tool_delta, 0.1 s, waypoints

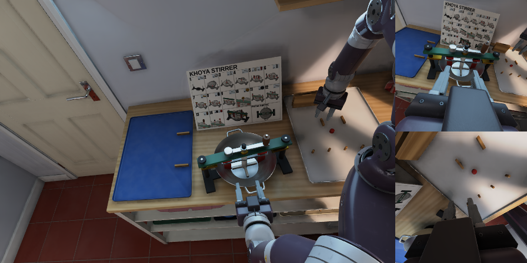R 369 784 588, -1 100 0, 86 0 -50, 31. L 34 709 279, -5 40 92, 100 0 5, 51. Base. Camera 937, -14 80 58, 98 18 0

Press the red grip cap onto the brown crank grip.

R524521520500501508503 L500500500500500500500 B499500500
